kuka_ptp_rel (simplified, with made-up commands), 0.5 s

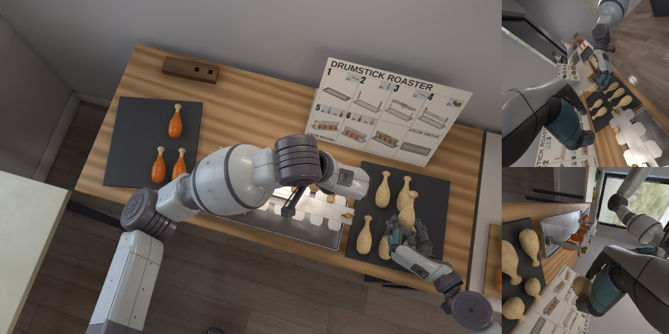R joints 59 86 -56 118 140 -15 -138, 665 -351 214, 90 10 -41, -11 99 0, 22, tips 22 28 153, 23 84 155, 9 56 79. L joints 84 13 -44 101 66 -90 -21, 679 -135 344, 24 -1 -97, -8 100 -4, 24, tips 21 -28 153, 22 -89 155, 9 -54 93. Torso joints 508. Base. Camera 418 12 1216, 27 8 -96, 28 -96 0

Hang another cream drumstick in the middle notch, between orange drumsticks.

R: PTP_REL {A1 -10.35, A2 0.19, A3 8.69, A4 4.76, A5 19.97, A6 6.08, A7 -25.34}
R: GRIP(6.5)
L: PTP_REL {A1 4.27, A2 -2.13, A3 -2.85, A4 -5.31, A5 4.81, A6 2.38, A7 0.21}
L: GRIP(25.3)
SET_torso({t1 -1.6})
